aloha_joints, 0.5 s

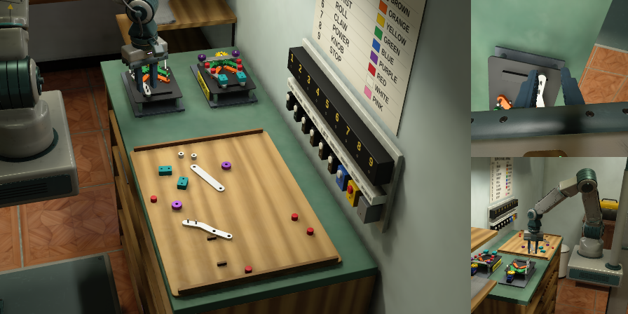R joints -84 37 -72 132 51 48 49, 388 152 107, 0 1 -100, -95 -30 0, 29. Torso joints 480. Base. Camera 127 -1375 1038, 26 76 -60, 95 -30 3
[-1.463, 0.646, -1.261, 2.297, 0.887, 0.840, 0.853, 0.27, 0.480, 0.000, 0.000, 0.000]

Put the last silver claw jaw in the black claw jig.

[-1.024, 0.562, -1.226, 2.359, 0.820, 0.761, 0.327, 0.27, 0.480, 0.000, 0.000, 0.000]
